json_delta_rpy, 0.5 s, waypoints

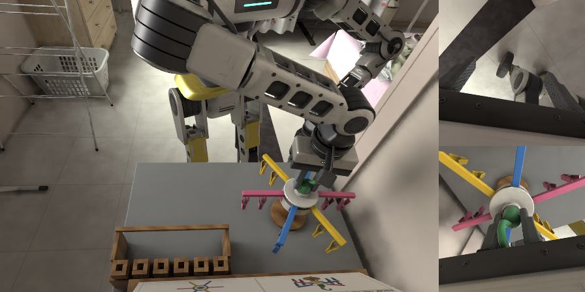R 458 -35 945, 0 0 -100, -54 -84 0, 27. L 218 250 642, 0 0 -100, 26 -97 0, 110. Base. Camera 642 -372 1405, -57 34 -74, 43 90 7

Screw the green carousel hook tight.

{"right": {"position": {"x": 1.4, "y": -0.3, "z": -1.0}, "rotation": {"roll": -0.1, "pitch": 0.2, "yaw": -21.3}, "grip": 0.20}, "left": {"position": {"x": 0.1, "y": 0.0, "z": -0.1}}, "base": {"forward": -0.1, "left": -0.1, "turn_left": 0.0}}
